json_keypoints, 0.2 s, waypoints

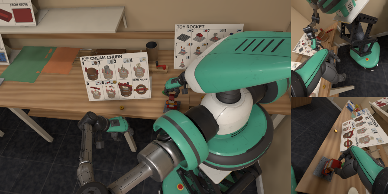R 377 -48 119, 1 0 -100, 79 61 0, 14, tips 15 26 124, 15 66 125, 7 45 62, -10 43 56, -22 42 51. L 275 316 222, 0 0 -100, 26 97 0, 29, tips 15 -16 124, 15 -77 125, 6 -43 74, -10 -40 66, -22 -39 59. Base. Camera -188 397 1076, 54 -27 -79, -58 -81 -12
{"right": {"points": [375.9, -48.1, 238.5, 363.2, -58.8, 118.4, 390.5, -37.9, 118.6], "thumb": [15.1, 26.0, 124.3], "index": [15.0, 65.7, 125.2], "middle": [6.9, 45.1, 62.2], "ring": [-10.1, 43.1, 55.5], "little": [-22.0, 42.0, 50.8]}, "left": {"points": [274.6, 316.6, 341.6, 281.2, 340.0, 221.6, 268.4, 292.5, 221.7], "thumb": [15.1, -15.9, 124.2], "index": [14.8, -77.0, 125.4], "middle": [6.4, -43.2, 73.8], "ring": [-9.6, -39.9, 65.8], "little": [-21.6, -39.3, 59.3]}, "base": [0.0, 0.0, 0.000]}

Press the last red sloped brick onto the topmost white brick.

{"right": {"points": [376.7, -46.4, 237.9, 370.0, -53.2, 117.9, 386.0, -40.7, 118.0], "thumb": [19.2, 63.6, 108.2], "index": [22.2, 28.9, 107.3], "ring": [-10.2, 43.4, 55.3], "little": [-21.4, 41.3, 51.0]}, "left": {"points": [274.4, 316.2, 341.5, 281.1, 340.0, 221.5, 268.2, 292.1, 221.5], "thumb": [15.0, -16.0, 124.2], "index": [14.8, -76.9, 125.4], "middle": [6.4, -44.1, 73.2], "ring": [-9.7, -40.7, 64.9], "little": [-21.3, -39.2, 58.8]}}
